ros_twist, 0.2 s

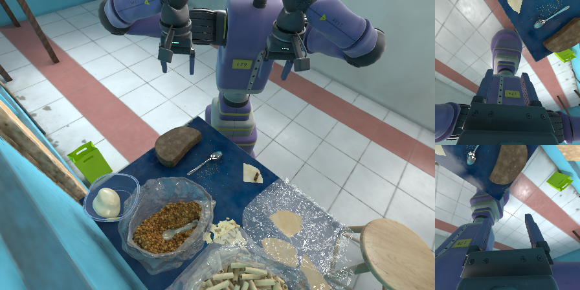R 244 -226 267, 1 -1 -100, -4 -100 1, 60. L 287 17 292, 0 0 -100, -1 -100 0, 49. Camera 753 -176 632, -58 10 -81, 5 100 8

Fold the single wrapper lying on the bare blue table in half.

right_twist: {linear: {x: 0.096, y: 0.012, z: 0.011}, angular: {x: -0.03, y: -0.16, z: -0.45}}
right_gripper: {position: 0.054}
left_twist: {linear: {x: 0.154, y: -0.041, z: -0.082}, angular: {x: 0.00, y: -0.05, z: -0.12}}
left_gripper: {position: 0.034}
